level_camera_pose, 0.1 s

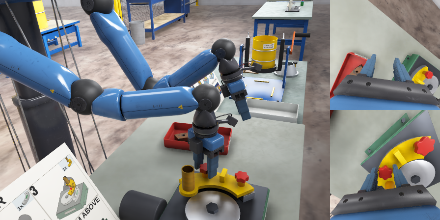R 80 537 662, 0 100 0, 60 0 -80, 44. L 234 469 856, 31 94 -14, -4 -13 -99, 50. Base. Camera 657, -3 46 89, 100 7 0
R520634416500600500560500420044 L559617464531594486496487401050 B500500500

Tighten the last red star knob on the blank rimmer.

R520634415499600500591501458044
